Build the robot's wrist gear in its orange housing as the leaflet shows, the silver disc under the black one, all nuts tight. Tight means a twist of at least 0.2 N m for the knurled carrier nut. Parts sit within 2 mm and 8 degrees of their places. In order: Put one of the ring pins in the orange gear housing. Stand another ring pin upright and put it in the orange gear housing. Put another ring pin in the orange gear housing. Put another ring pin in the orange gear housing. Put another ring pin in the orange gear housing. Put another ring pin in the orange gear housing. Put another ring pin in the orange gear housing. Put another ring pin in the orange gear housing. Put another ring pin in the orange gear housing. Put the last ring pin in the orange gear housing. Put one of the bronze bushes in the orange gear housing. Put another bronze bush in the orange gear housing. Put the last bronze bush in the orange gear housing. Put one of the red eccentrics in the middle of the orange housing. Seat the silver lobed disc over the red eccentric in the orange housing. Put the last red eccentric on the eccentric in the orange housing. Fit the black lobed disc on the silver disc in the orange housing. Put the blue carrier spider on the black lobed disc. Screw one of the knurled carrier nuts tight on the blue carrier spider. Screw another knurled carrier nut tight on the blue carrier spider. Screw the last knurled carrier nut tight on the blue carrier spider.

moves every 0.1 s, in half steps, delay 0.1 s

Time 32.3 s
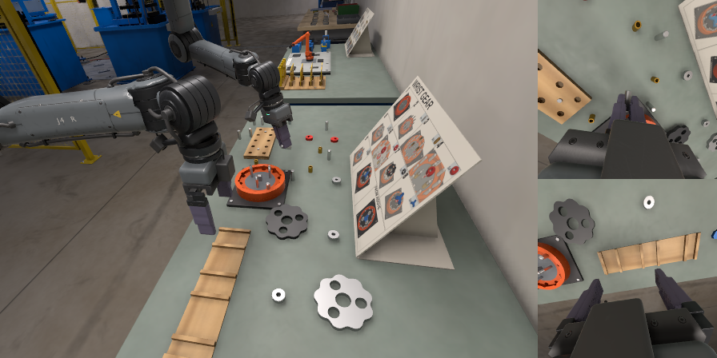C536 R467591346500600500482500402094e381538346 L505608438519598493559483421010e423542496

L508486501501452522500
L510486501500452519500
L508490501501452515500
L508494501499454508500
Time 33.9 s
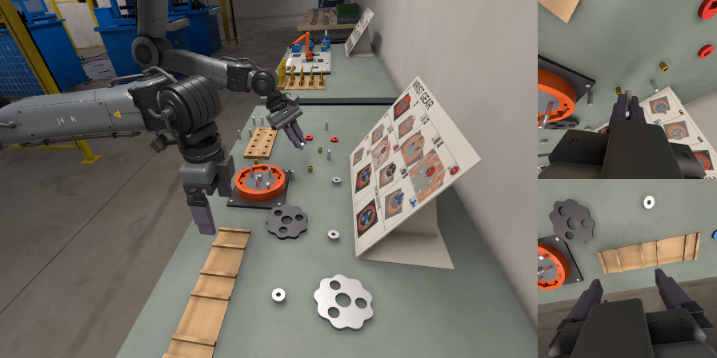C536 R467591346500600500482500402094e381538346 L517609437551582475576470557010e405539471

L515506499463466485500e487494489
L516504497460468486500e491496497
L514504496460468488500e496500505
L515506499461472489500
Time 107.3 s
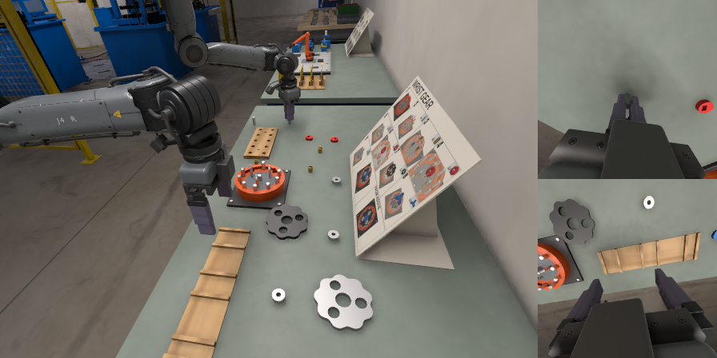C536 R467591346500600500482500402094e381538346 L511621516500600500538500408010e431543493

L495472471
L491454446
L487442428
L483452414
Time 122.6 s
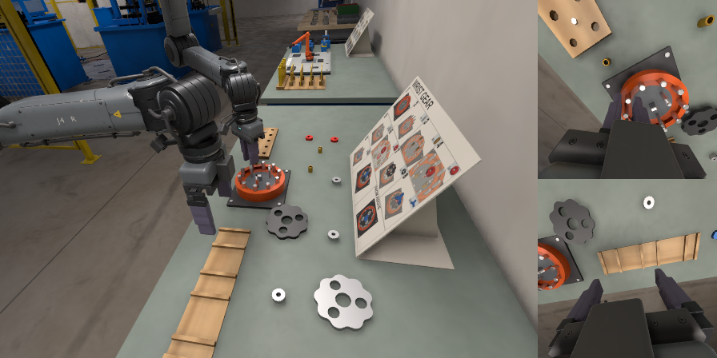C536 R467591346500600500482500402094e381538346 L477606424500600500559500419021e419542492

L505468554502572501500
L507506555502574501500
L506538551500570500500
L504562537500552500500
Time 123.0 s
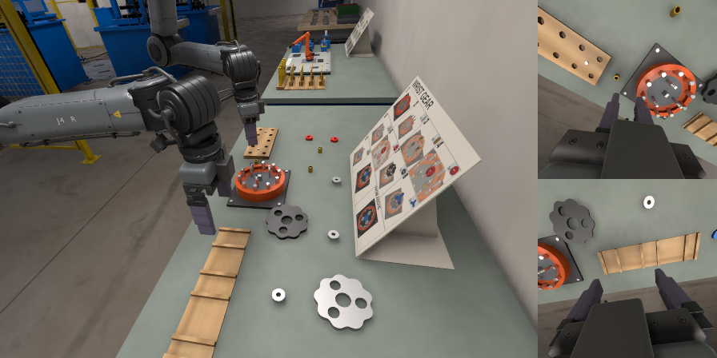C536 R467591346500600500482500402094e381538346 L478603435500600500510500400028e413541492

L502570524500532500500
L502556513500516500500
L501536504
L499518497
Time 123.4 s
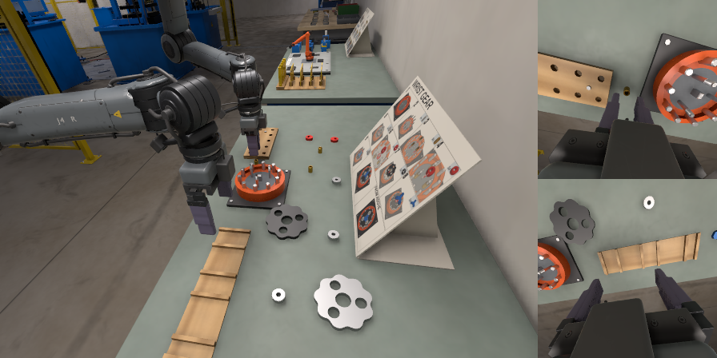C536 R467591346500600500482500402094e381538346 L479616441500600500487500401028e422540502

hold
hold
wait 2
L500506500
L499516502
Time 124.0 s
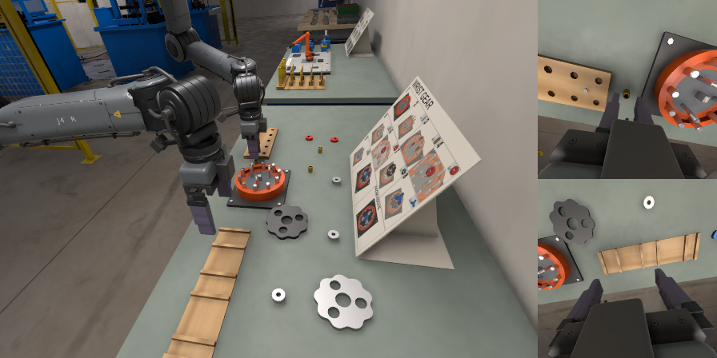C536 R467591346500600500482500402094e381538346 L479617440500600500488500401028e423540503

L499526502
L499532502
L501528503
L501518503502500501500e518500504
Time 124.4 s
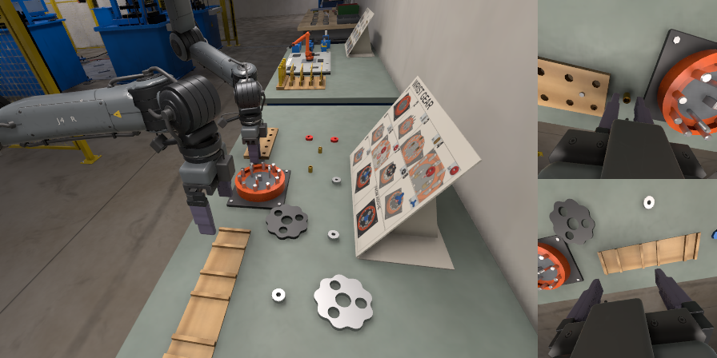C536 R467591346500600500482500402094e381538346 L479623441500600500488500401028e428540506

L500508500e512500502
L500502500
hold
L497500501500500500471
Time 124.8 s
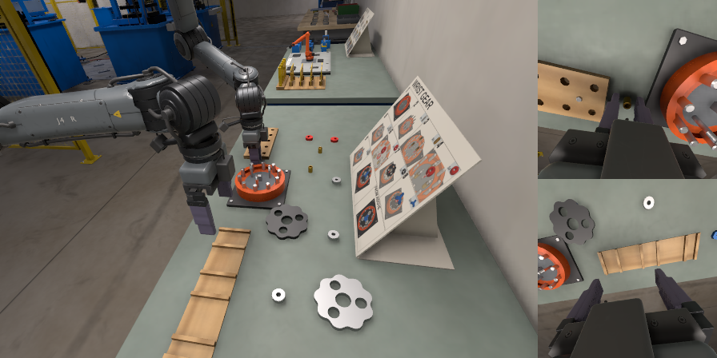C536 R467591346500600500482500402094e381538346 L479625441500600501488501401028e429540506

L500500500
hold
hold
hold
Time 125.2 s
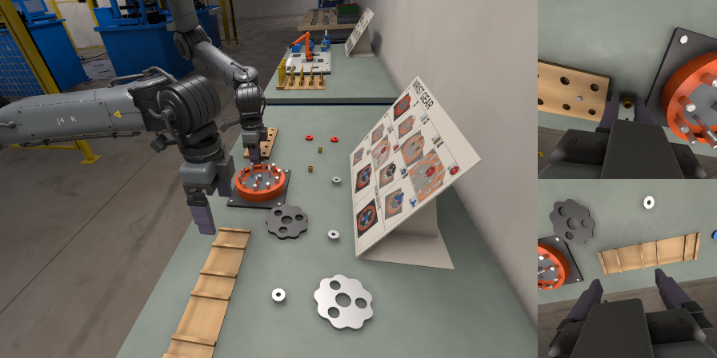C536 R467591346500600500482500402094e381538346 L479625441500600501488501401020e429540506

hold
hold
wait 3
L500490500
L499478496
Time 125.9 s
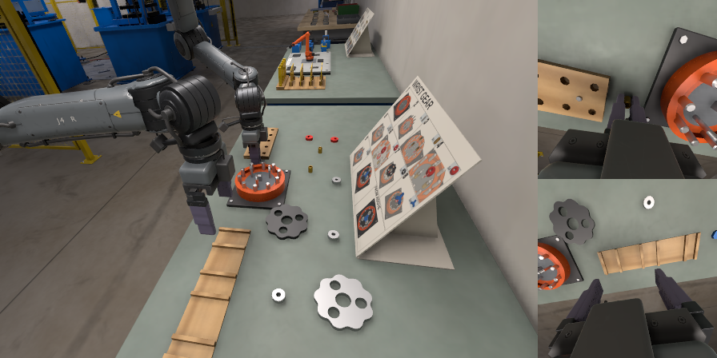C536 R467591346500600500482500402094e381538346 L479624441500600501488501401013e429540506

L499460485
L499444472
L497434453
L497430435
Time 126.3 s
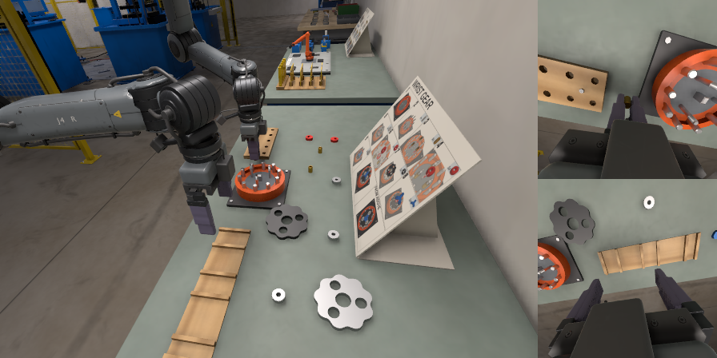C536 R467591346500600500482500402094e381538346 L478614436500600500488500401013e422541497

L496442425
L497460423
L498478432
L495492446
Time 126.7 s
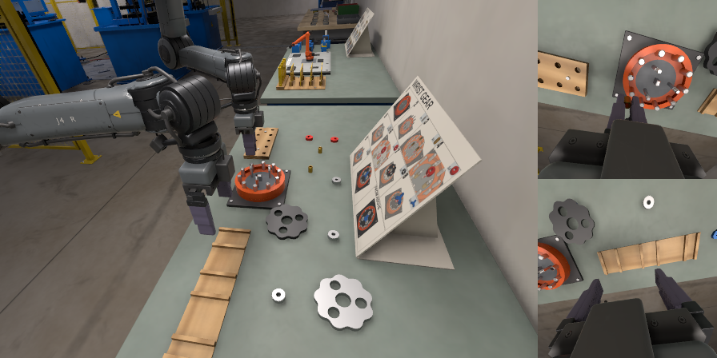C536 R467591346500600500482500402094e381538346 L478603420500600501488501401013e423543485

L496500467
L499504485
L499508496
L501510498
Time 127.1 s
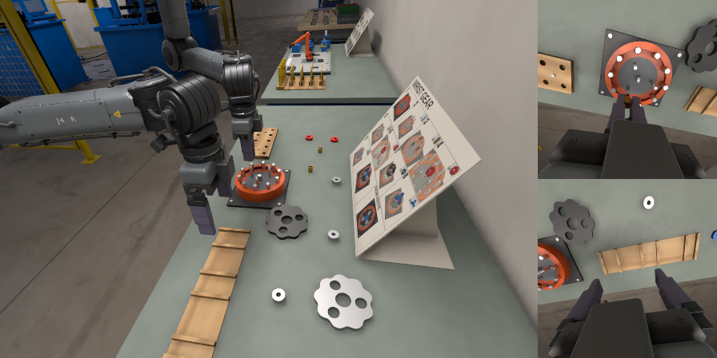C536 R467591346500600500482500402094e381538346 L477603414500600501488501401013e426544483

L500508500
hold
hold
hold
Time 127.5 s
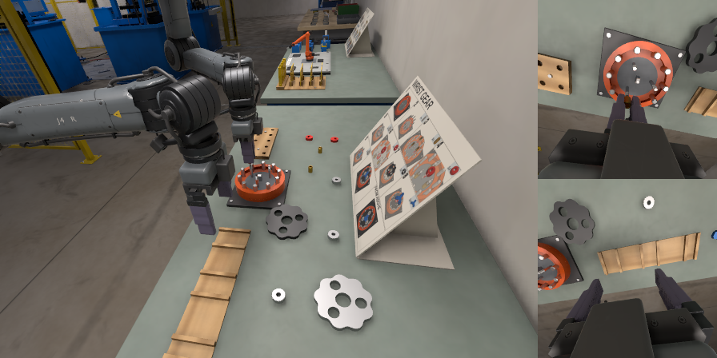C536 R467591346500600500482500402094e381538346 L477605414500600501488501401013e427544484

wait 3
L500508500
L499518502
L501528503
L499534502
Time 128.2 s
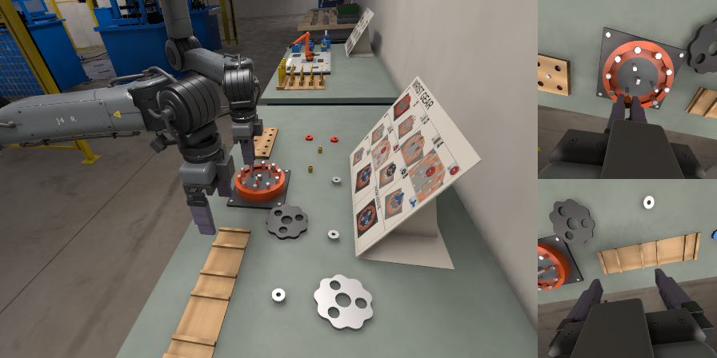C536 R467591346500600500482500402094e381538346 L477608414500600501488501401013e429544485

L500534500
L500534500
L500530500
L500524500e523498508
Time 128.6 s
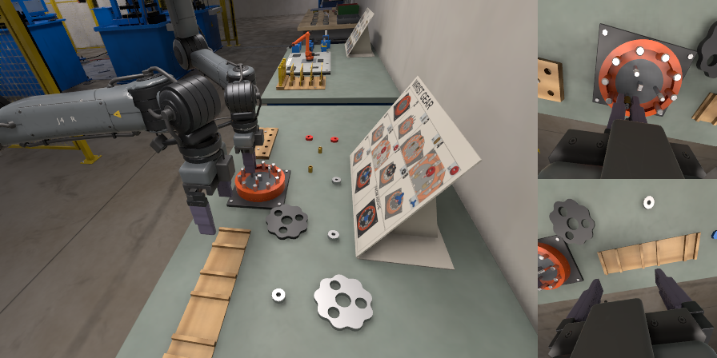C536 R467591346500600500482500402094e381538346 L477615414500600501488501401013e434544488

L500512500e517498506
hold
hold
L500500500500500500510
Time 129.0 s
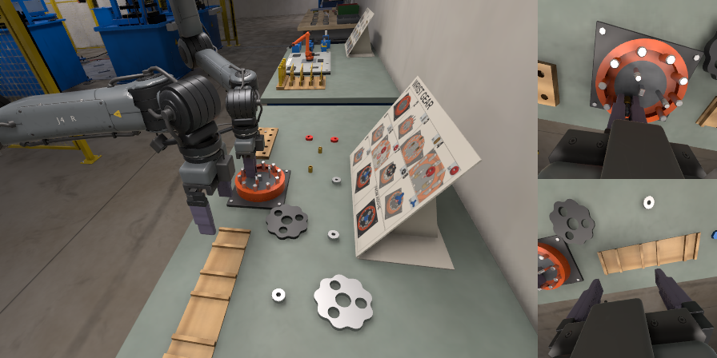C536 R467591346500600500482500402094e381537346 L477617414500600500488500401013e436543488

L500500500500500500509
hold
hold
hold
hold
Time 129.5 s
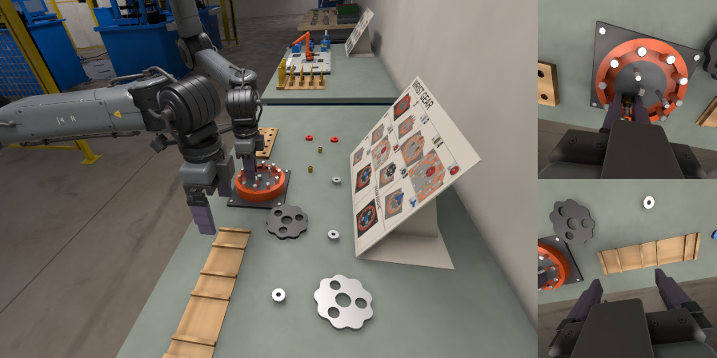C536 R467591346500600500482500402094e381537346 L477617414500600501488501401022e436543488

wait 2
L500486500
L502470501
L506450500500502500500
L518440504500506500507
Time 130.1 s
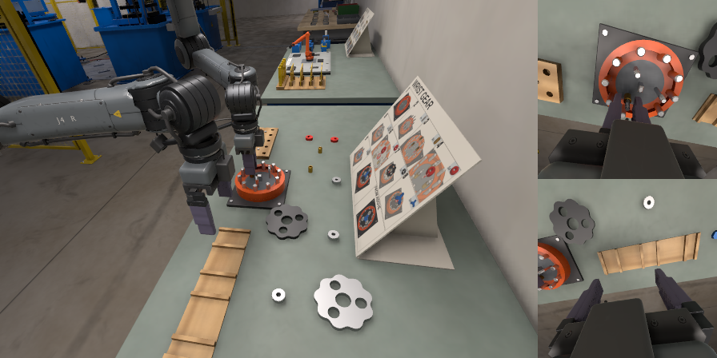C536 R467591346500600500482500402094e381537346 L478611414500600500487500401022e432544486

L542454512500510500500
L568476519500514500500
L588490521500518500500
L597498525500522500500
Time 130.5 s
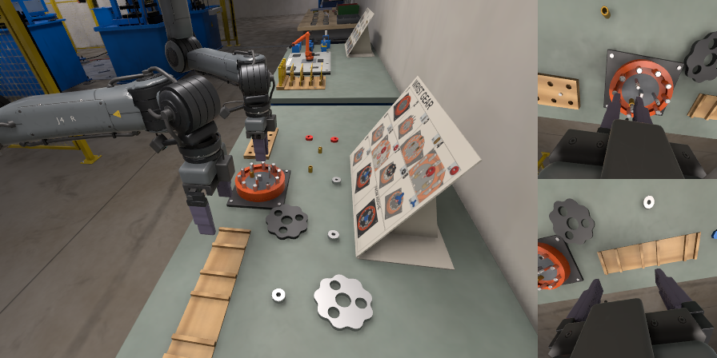C536 R467591346500600500482500402094e381537346 L491604418500600500477500403029e431544477

L599500525500522500500
L599500525500522500500
L595510524501520498500
L584524520501518498500
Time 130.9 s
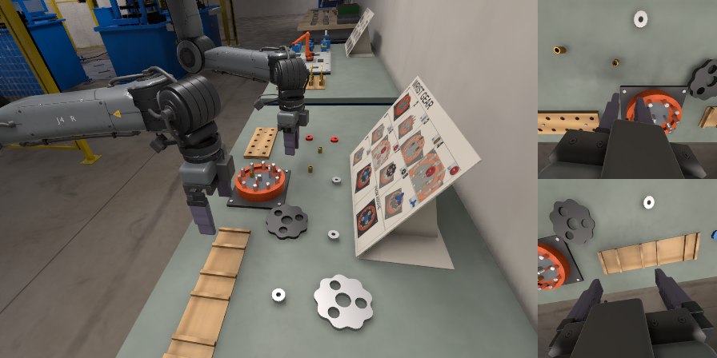C536 R467591346500600500482500402094e381537346 L513605423500600499461499408029e445543473

L560542516500514500500e581486523
L535554510500508500500
L517546506
L503530503
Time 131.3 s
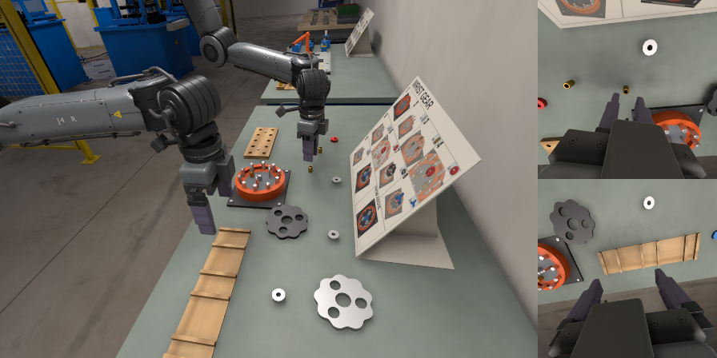C536 R467591346500600500482500402094e381538346 L523615426499600500454500411029e459540478

L498514499
hold
hold
L500500500
hold
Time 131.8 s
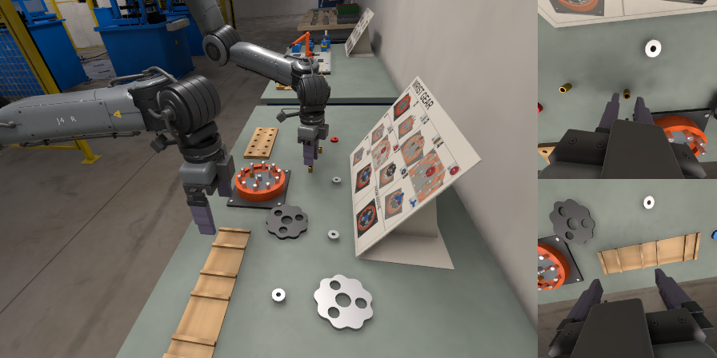C536 R467591346500600500482500402094e381538346 L522617426500600500455500411029e460540479

hold
L500506500
L500516500
L500526500
L500532500
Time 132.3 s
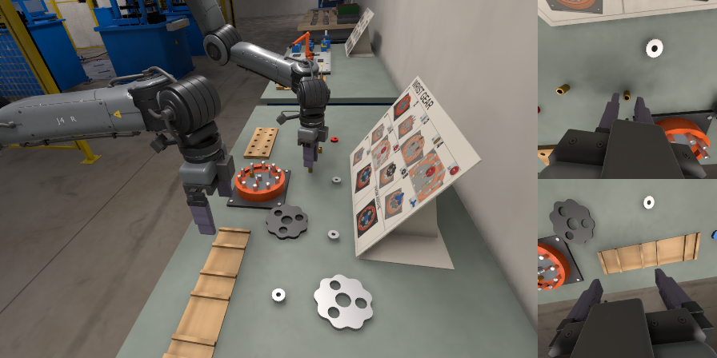C536 R467591346500600500482500402094e381538346 L522621426500600500455500411029e461539480

L499526502
L501518503501502498500
L501510503
L500502500500500500500
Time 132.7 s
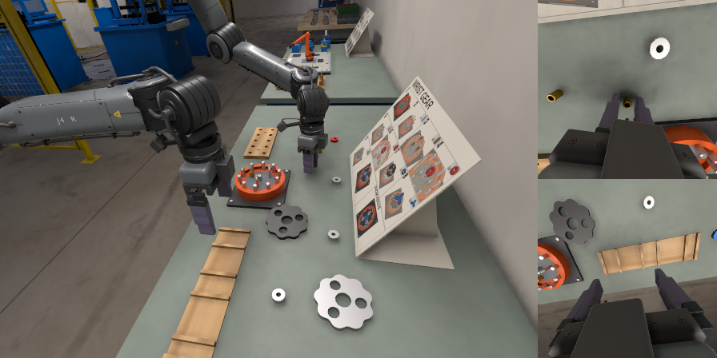C536 R467591346500600500482500402094e381538346 L523625426500600500454500411029e463539480

hold
L500500500500500500471
L500500500
hold
hold
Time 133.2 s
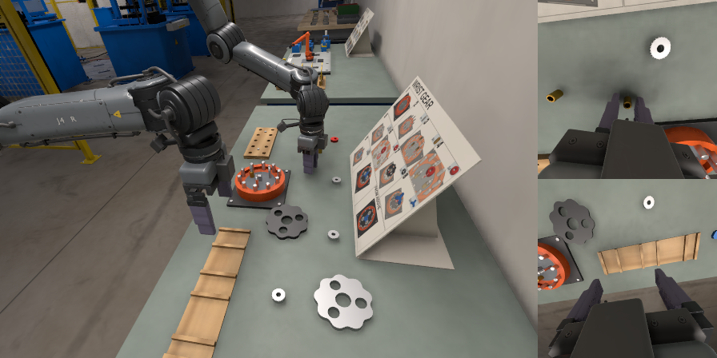C536 R467591346500600500482500402094e381538346 L522625426500600500454500411027e463539480

hold
hold
hold
hold
L489486494500506500500
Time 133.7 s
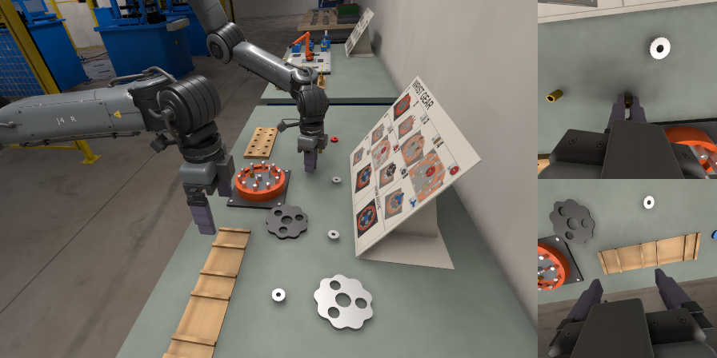C536 R467591346500600500482500402094e381538346 L522625426500600500454500411012e463539480

L474470485500516500500
L450446468499530502500
L432424458499540502500
L421422452500548500500
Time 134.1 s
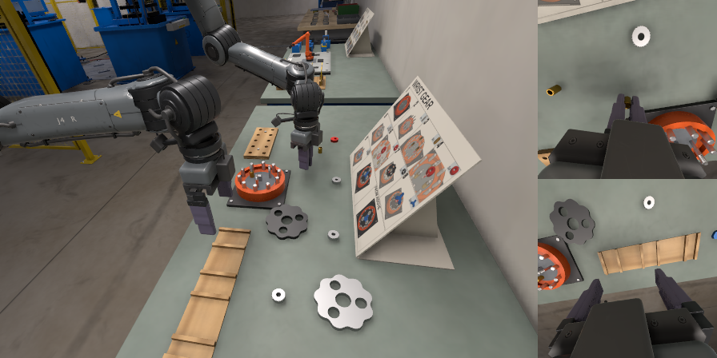C536 R467591346500600500482500402094e381538346 L512613420500600499436499423012e454541478

L416434448502552501500
L415458446502552501500
L417480446502552501500
L421494452502550501500e465502490
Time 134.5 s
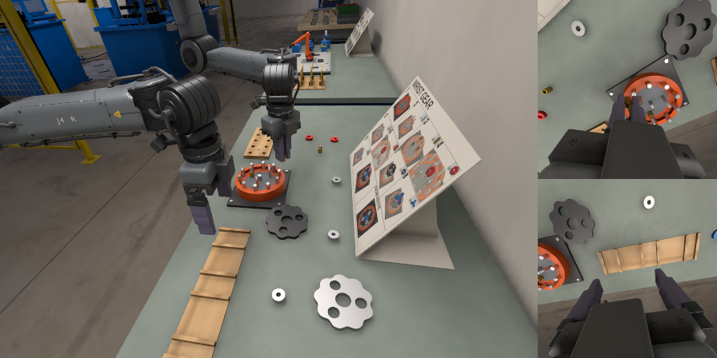C536 R467591346500600500482500402094e381538346 L494603408501600500411500454012e441543468

L428498457500544500500e474502502
L447500469500530500500e487500502
L470502481499518502500
L488508492499508502500
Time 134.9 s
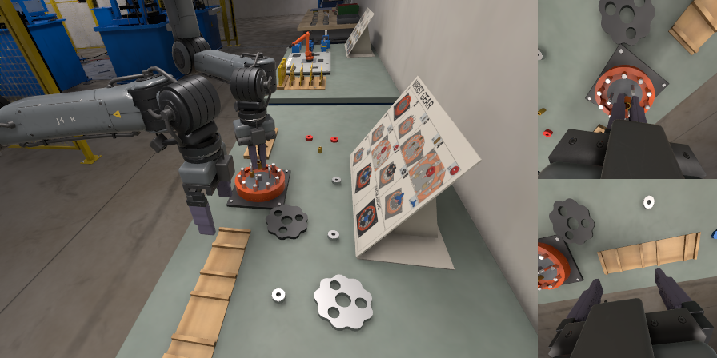C536 R467591346500600500482500402094e381538346 L483603401501600500403501475012e438543468

L497512497
L502510501
hold
hold
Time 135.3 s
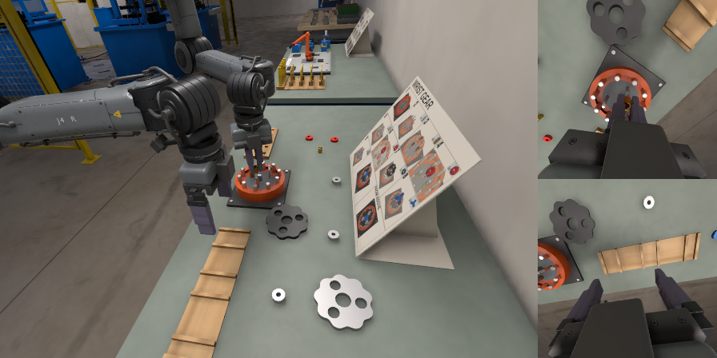C536 R467591346500600500482500402094e381538346 L482605401500600500403500478012e440543469

hold
L500500500
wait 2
L500508500
L499518502498502499500
L499528502
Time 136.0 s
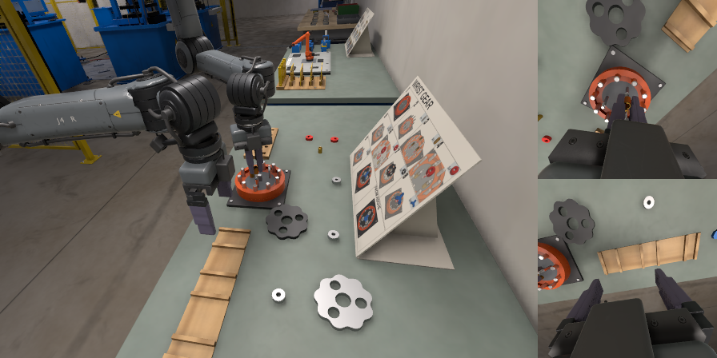C536 R467591346500600500482500402094e381538346 L482606401500600500403500478012e442543471

L499532502
L500534500500500500500
L500534500
L500530500
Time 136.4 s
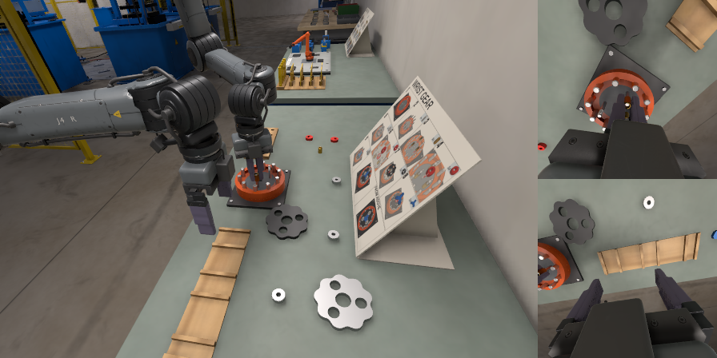C536 R467591346500600500482500402094e381538346 L482613401500600500402500478012e450542476

L500524500
L500514500
hold
hold
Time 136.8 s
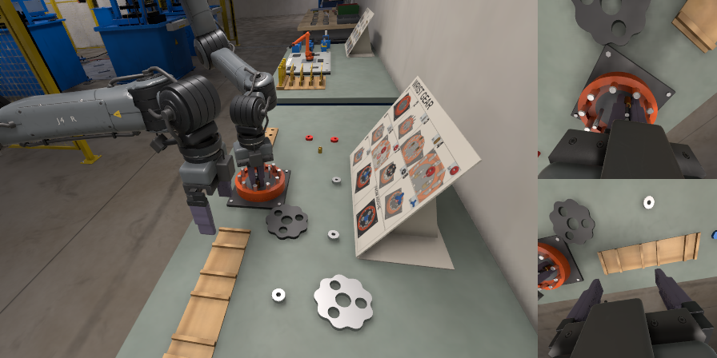C536 R467591346500600500482500402094e381538346 L482617401500600500402500478012e452542477

L500500500500500500510
hold
hold
hold
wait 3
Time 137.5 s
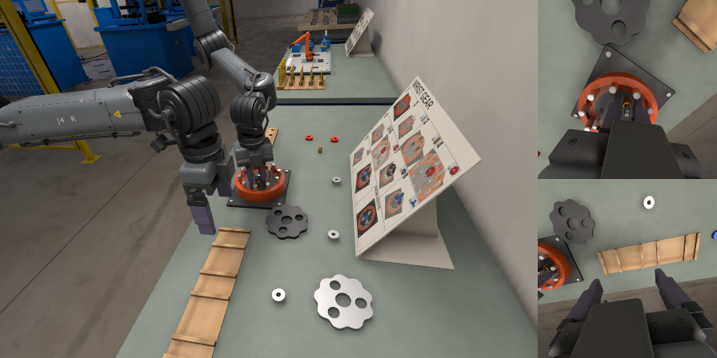C536 R467591346500600500482500402094e381538346 L482617401500600500402500478022e452542477

hold
L500484500
L499466502500500500506
L504442506500496500500
L516424514500492500500
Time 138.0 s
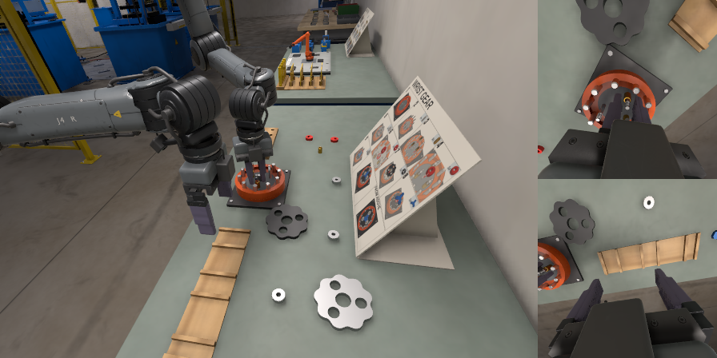C536 R467591346500600500482500402094e381538346 L482610401500600499403500477022e446543474

L537436534500480500500
L555458557502468501500
L568480574502462501500
L574494576502458501500
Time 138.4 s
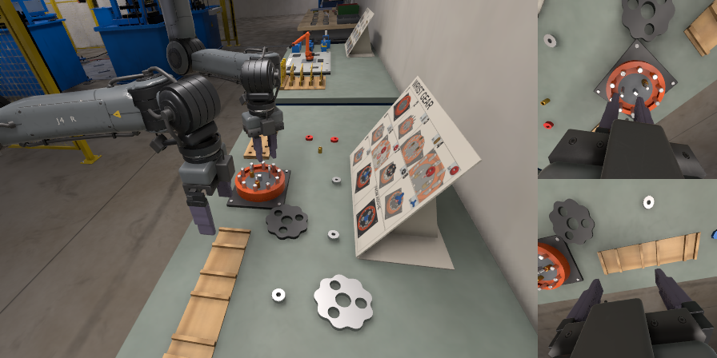C536 R467591346500600500482500402094e381538346 L493600412500600499410500457028e434543467

L577500577502456501500
L577500577501456498500
L575500576501456498500
L575498576500456500500
